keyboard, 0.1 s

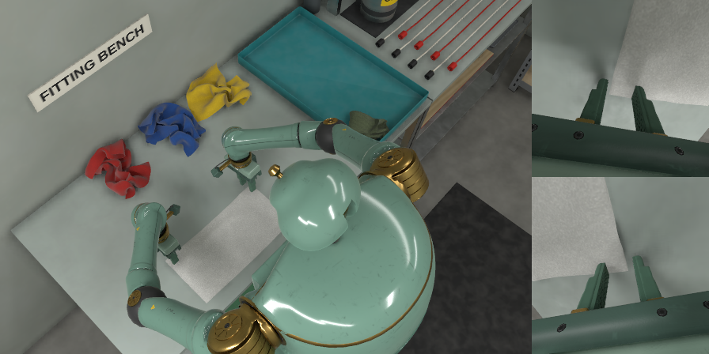R -48 1544 850, 14 98 -13, -72 19 67, 32. L -272 1545 610, 14 98 -13, 71 -19 -67, 32. Base. Camera 2330, 1 87 49, 100 -1 0

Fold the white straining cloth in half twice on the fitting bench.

R> w1
